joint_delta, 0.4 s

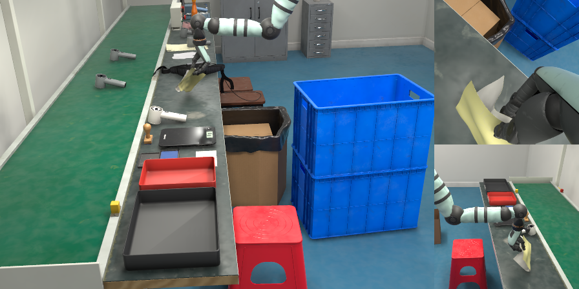R joints 8 22 81 -1 -103 168, 531 -79 127, 60 5 -80, -80 -7 -60, 0, tips 16 38 125, 21 52 126, 5 50 126, -11 47 122, -28 48 109. Torso joints 365. Base. Camera 463 2209 792, -1 -91 -42, -100 3 -4

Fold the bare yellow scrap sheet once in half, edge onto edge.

R502488442488570512500t501516495i499490496m500497498r500499500l500500500 B500500500
